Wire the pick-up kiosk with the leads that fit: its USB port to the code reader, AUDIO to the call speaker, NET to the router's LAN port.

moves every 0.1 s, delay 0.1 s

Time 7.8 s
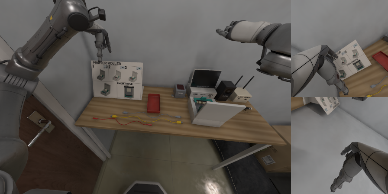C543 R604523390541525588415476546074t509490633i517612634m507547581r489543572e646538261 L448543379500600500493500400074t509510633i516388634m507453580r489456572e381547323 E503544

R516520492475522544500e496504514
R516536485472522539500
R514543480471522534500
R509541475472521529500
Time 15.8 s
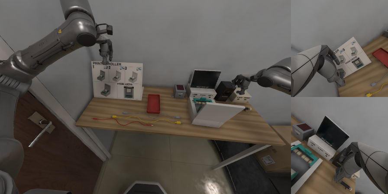C543 R637598370503600500506500600014t516530622i518572624m507548579r489543571e647550257 L450552377495600500493500400015t516473622i518431623m507453579r489456570e377545320 E503544

Lt501491499i501506498m500500498r500500498 E450500
Lt501486496i502513494m500500496r500500497 E416501
Lt501485495i502512494r500500497 E389501
Lt500489497i501507497m500500497r500500497 E375501
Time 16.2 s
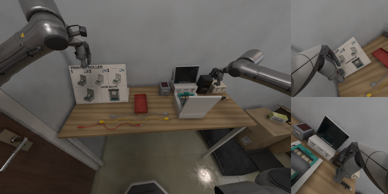C543 R593598405503600501477500597014t516530622i518572624m507547580r489543571e634550299 L411552359496600499522500402000t518460619i520441618m507453576r489456568e357545284 E487544

Lt499495499i500502500m500500497r500500497 E379501
Lt499498501i500500501m500500497r500500497 E400501
Lt499499500m500500497r500499497 E435501
Lt499498500m500500497r500499497
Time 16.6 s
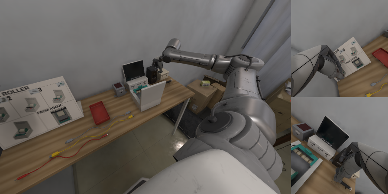C543 R507598430503600502437500578014t516530622i518572624m507547580r489543571e590550353 L364552309497600497562500422000t519456619i520442619m507453573r489456564e348545218 E461544

Lt499498499i500501499m500500497r500499497
Lt499498499m500499497r500499498
Lt499499499
Lt499499499m500499498r500498499
Lt499499500m500499499
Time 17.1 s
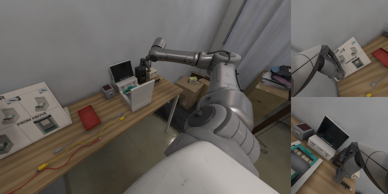C543 R498598431503600502434500575014t516530622i518572624m507547580r489543571e585550358 L360552303497600497566500425000t519456618i520442618m507452568r489453560e349545211 E458544

Lt499499500
Lt498511504i498490506m500501512r500503511
Lt497514503i497486505
Li498488504r500503508
R499499497 Lt499506501r500500502 B500498500
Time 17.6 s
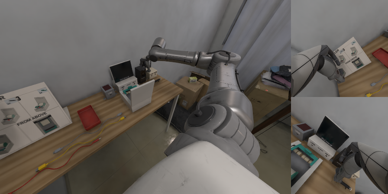C543 R498598431503600502434500575014t516530622i518572624m507547580r489543571e585550358 L360552303497600497566500425009t517467622i518431623m507453579r489456570e349545211 E458544

R497499496 B500496500
R496499495 B500495500
R496499494 B500493500
R494499493 B500491500
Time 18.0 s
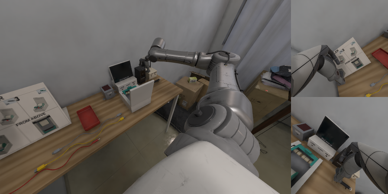C543 R496598429503600502434500575014t516530622i518572624m507547580r489543571e584550358 L360552303497600497566500425014t516470622i518428624m507453580r489456571e349545211 E458544

R493499492 B500490500
R492499491 B500489500
R490498490 B500487500
R489499489 B500485500
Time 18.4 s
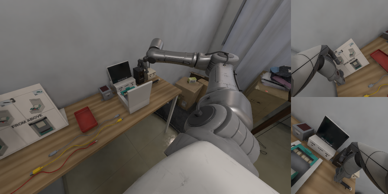C543 R492598426503600502434500575014t516530622i518572624m507547580r489543571e583551359 L360552303497600497566500425014t516470622i518428624m507453580r489456571e349545212 E458544

R489499488 B500485500
R489499488 B500484500
R488499488 B500484500
R488499488 B500483500
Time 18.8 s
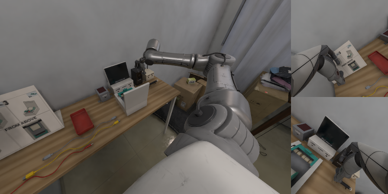C543 R487598422503600502434500575014t516530622i518572624m507547580r489543571e581553360 L360552303497600497566500425014t516470622i518428624m507453580r489456571e349545211 E458544

R488499487 B500483499
R488498487 B500484500
R489498489 B500485500
R489498488 B500485500
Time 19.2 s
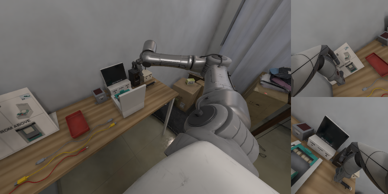C543 R482598417503600502434500575014t516530622i518572624m507547580r489543571e579555361 L360552303497600497566500425014t516470622i518428624m507453580r489456571e349545211 E458544

R489499488 B500485500
R491499490 B500486500
R492499491 B500488500
R492499492 B500489500
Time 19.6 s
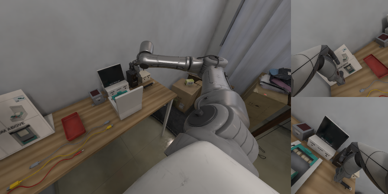C543 R478598413503600502434500575014t516530622i518572624m507547580r489543571e577556362 L360552303497600497566500425014t516470622i518428624m507453580r489456571e349545211 E458544

R492499492 B500491500
R494498493 B500493500
R496498494 B500494500
B500496500
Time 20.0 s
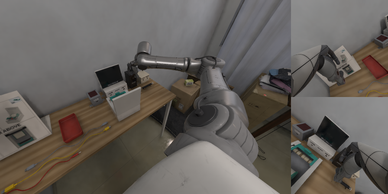C543 R475597411503600502434500575014t516530622i518572624m507547580r489543571e575557363 L360552303497600497566500425014t516470622i518428624m507453580r489456571e349545211 E458544

R499499497
hold
hold
hold
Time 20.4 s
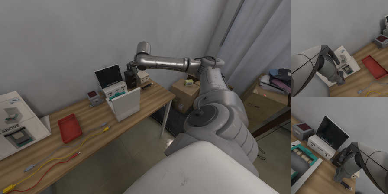C543 R475598411503600502434500575014t516530622i518572624m507547580r489543571e575557363 L360552303497600497566500425014t516470622i518428624m507453580r489456571e349545211 E458544

hold
hold
R500499499 L500499499
R498499500 L498499500 B498500500
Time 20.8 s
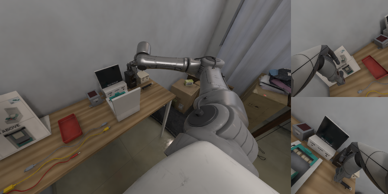C543 R475598411503600502434500575014t516530622i518572624m507547580r489543571e575558363 L360552303497600497566500425014t516470622i518428624m507453580r489456571e349545211 E458544

R497499502 L497499502 B495500500
R496498503 L496499503 B493500500
R495498505 L495499504 B491500500
R493498507 L494499506 B489500500
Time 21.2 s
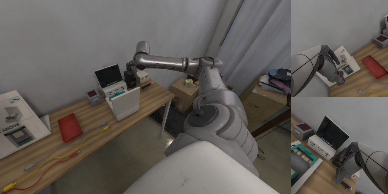C543 R473598413503600502434500575014t516530622i518572624m507547580r489543571e573558364 L358552305497600497566500425014t516470622i518428624m507453580r489456571e349545213 E458544

R492498508 L492500508 B487500500
R491499508 L491499508 B486500500
R490499509 L491499509 B485500500
R490498510 L491499509 B485500500
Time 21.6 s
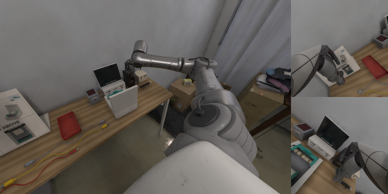C543 R469597417503600502434500575014t516530622i518572624m507547580r489543571e567560366 L355552310497600497566499425014t516470622i518428624m507453580r489456571e350545216 E458544

R490499510 L490500510 B484500500
R490499510 L489499510 B484500500
R490499509 L490499510 B484500500
R491498509 L491499509 B485500500
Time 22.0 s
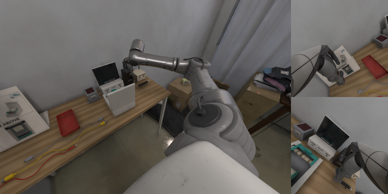C543 R465598422503600502433500575014t516530622i518572624m507547580r489543571e561562367 L350552315497600497566499425014t516470622i518428624m507453580r489456571e350545219 E458544

R491499509 L492500508 B486500500
R492499508 L492499507 B487500500
R493499506 L493499506 B489500500
R495499504 L495499505 B491500500
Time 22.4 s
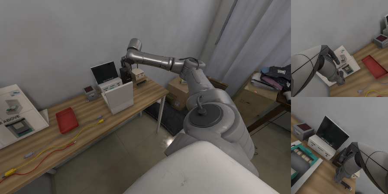C543 R462598426503600502434500575014t516530622i518572624m507547580r489543571e557562369 L347552318497600496566499425014t516470622i518428624m507453580r489456571e351545222 E458544

R496498504 L496499504 B493500500
R497498503 L497500502 B495500500
hold
hold
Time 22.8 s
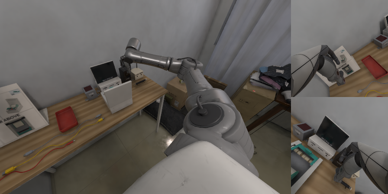C543 R460597428503600502434500575014t516530622i518572624m507547580r489543571e555563369 L346552320497600497566500425014t516470622i518428624m507453580r489456571e351544224 E458544

L500499499
hold
hold
R500497497 L501500498
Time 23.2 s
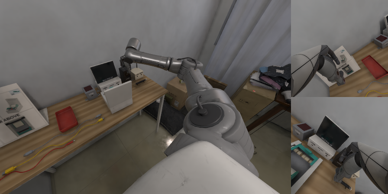C543 R460598428503600502434500575014t516530622i518572624m507547580r489543571e555563369 L346552320497600497566500425014t516470622i518428624m507453580r489456571e351544223 E458544

R493493491501500499500 L500505496499500501500
R485489484 L498512495
R477485476502500497500 L497520493498500502500
R472482470503500496500 L497526491497500503500
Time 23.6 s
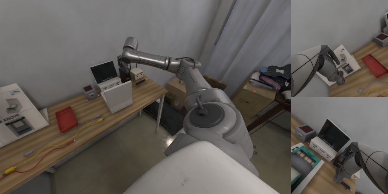C543 R455594422505600504434500575014t516530622i518572624m507547580r489543571e551562370 L345557319495600495566500425014t516470622i518428624m507453580r489456571e351547222 E458544

R469483466503500496500 L497528490497500504500
R469486464503500497500 L497528490497500503500
R470492463503500497500 L498527491497500503500
R469497462503500497500 L499527491497500504500
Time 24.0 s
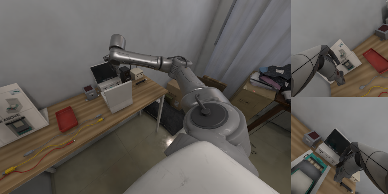C543 R442588408510599509434500575014t516530622i518572624m507547580r489543571e539562372 L343569315490599490566500425014t516470622i518428624m507453580r489456571e351553218 E458544

R469500461502500497500e464502500 L498527491497500504500
R470502461502500497500 L497528490497500503500
R471503460503500497500 L497528491497500503500
R471504458503500497500 L498528492497500503500
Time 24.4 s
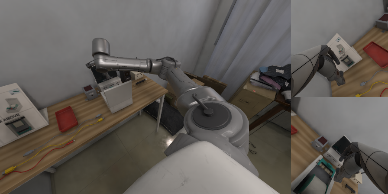C543 R429589393514598512434500575014t516530622i518572624m507547580r489543571e525563371 L342581312484598486566500425014t516470622i518428624m507453580r489456571e350558214 E458544

R471505458502499497500 L500529491497500503500e501511494
R473507460502499496500 L500528491497500504500
R477508463503500496500 L500527491497500504500
R480511465503500497500 L499527492498500503500
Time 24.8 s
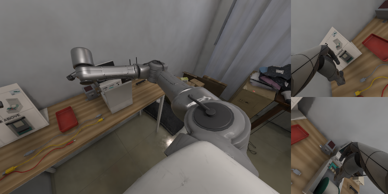C543 R417593376519597516434500575014t516530622i518572624m507547580r489543571e509565368 L341594308479596482566500425014t516470622i518428624m507453580r489456571e351564211 E458544

R483516468503500497500 L499528492498500503500
R486523471504500495500e473508488 L499528492497500503500
R489533474504500495500 L499527492497500504500
R490539477504500496500 L498526492497500504500
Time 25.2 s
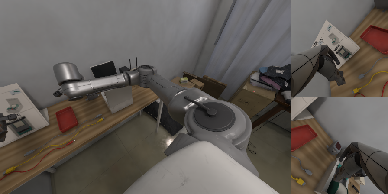C543 R410603364525594522434500575014t516530622i518572624m507547580r489543571e498570363 L340607305475594478566500425014t516470622i518428624m507453580r489456571e352570209 E458544

R494535482503500497500 L499521493497500503500
R497524487502500498500 L499514495
R500512493501500499500 L500506498
R501504497 L501501499
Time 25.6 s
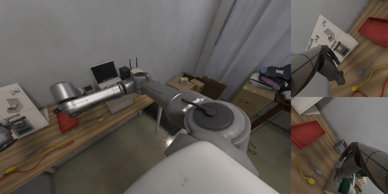C543 R408614358529593525434500575014t516530622i518572624m507547580r489543571e493576359 L339614303473593476566500425014t516470622i518428624m507453580r489456571e353573207 E458544

hold
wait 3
R502499501 L502498499
R503499501 L503497499
hold
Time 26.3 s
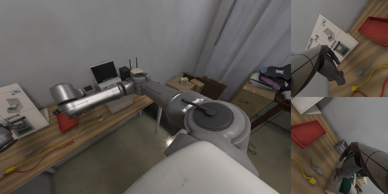C543 R408614359528593525434500575014t516530622i518572624m507547580r489543571e493576359 L339613303473593476566500425014t516470622i518428624m507453580r489456571e353573207 E458544

hold
L501499500
hold
R502503500 L501503500
R503510501 L501510499500501501500
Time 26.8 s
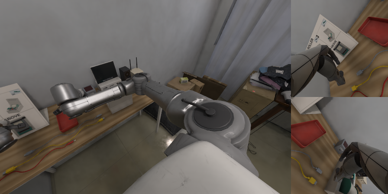C543 R408615359528593525434500575014t516530622i518572624m507547580r489543571e494576359 L339614303473593476566500425014t516470622i518428624m507453580r489456571e353573207 E458544

R504518501e503507499 L501518497
R506525501500501500500 L500526497500501500500
R507529501 L499529497500501500500e503512497
R506530501500501500500 L500531497500502500500
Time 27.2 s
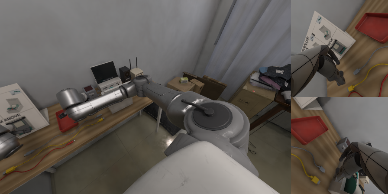C543 R410625359529593524435501576014t516530622i518572624m507547580r489543571e496581359 L338624302472593476565500424014t516470622i518428624m507453580r489456571e354578205 E458544

R505530500 L500530497
R506530499500501500500e503513495 L500531496500502501500
R505527499 L500527496
R505520500 L501520497
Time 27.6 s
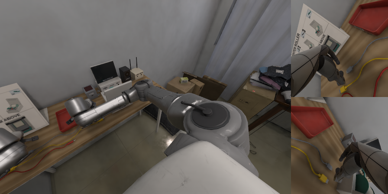C543 R412637359530592524436501577014t516530622i518572624m507547580r489543571e498587357 L338637300471593476563500422014t516470622i518428624m507453580r489456571e356584203 E458544

R503512500 L501512498
R502504500
hold
hold
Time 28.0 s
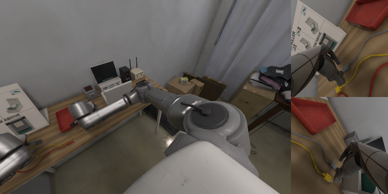C543 R412641359530592524436501576014t516530622i518572624m507547580r489543571e498589356 L338640300471593476563500422014t516470622i518428624m507453580r489456571e357585203 E458544

R502501500 L501501500
R502504500 L502504501
R501507500 L502507501
R500509499 L501509501
R500510499 L501510500501501499500
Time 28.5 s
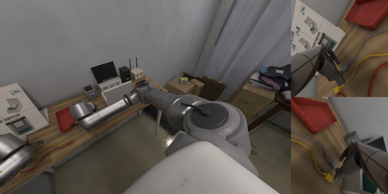C543 R412643359530592524436501576014t516530622i518572624m507547580r489543571e498590356 L338643300470593476563500422014t516470622i518428624m507453580r489456571e357587203 E458544

R500509500501501500500 L502509500
R501507500 L501507500
R502505500500500501500 L502505500
hold
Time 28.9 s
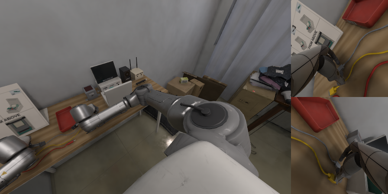C543 R412647359530592524436500577014t516530622i518572624m507547580r489543571e498592355 L338647301471593477562500422014t516470622i518428624m507453580r489456571e358589203 E458544

hold
L501499500
hold
R501500500t500499500
R501501500 L501499500500500501500
R501502499501500501500 L501500500501500501500
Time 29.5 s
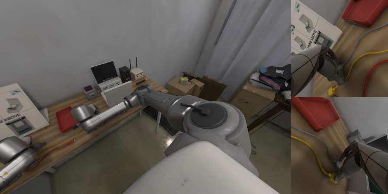C543 R412647359529593524436501577014t516530622i518572624m507547580r489543571e498592355 L338648301471593477562500422014t516470622i518428624m507453580r489456571e358589203 E458544

R501503498502500501500 L501501499501500501500
R500504498502500501500 L501501499501500501500
L501500499501500501500
Rt500499501
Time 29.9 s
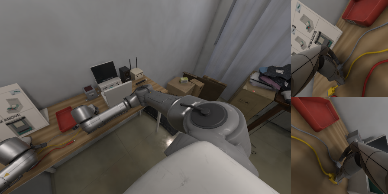C543 R411647360529592525436499577014t516530622i518572624m507547580r489543571e497592354 L338648301470593479562502422014t516470622i518428624m507453580r489456571e358590203 E458544

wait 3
Rt500499501
L500500500
hold
Rt500499501
R502504499501500501500
hold
R502503499
R502500499 Li500500499
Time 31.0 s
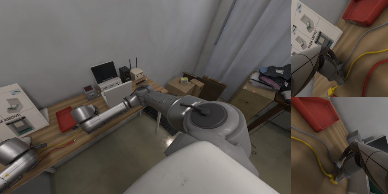C543 R411647360528593525436499577014t516530622i518572624m507547580r489543571e498592354 L337648301470593479562503422014t516470622i518428624m507453580r489456571e358590203 E458544

R501497500
R499497502e497496501
R497497504 Li500500501
R496498505
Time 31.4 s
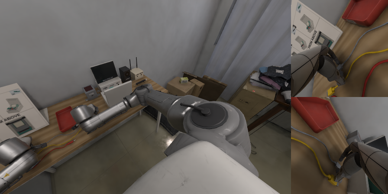C543 R411647360528592526436498577015t516529623i518572624m507547580r489543571e497591355 L338648300470593479562503422014t516471622i518428623m507453580r489456571e358590202 E458544

R496499505t500501500
R496500505
R496500505
R497501503
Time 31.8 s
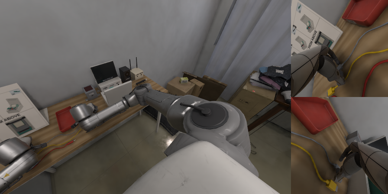C543 R408647363528592526436498577014t516530623i518572624m507547580r489543571e496591354 L338648300470593479562503422014t516471622i518428624m507453580r489456571e358590202 E458544

R499502502t500500499
R501503501
R501503501
R501502500
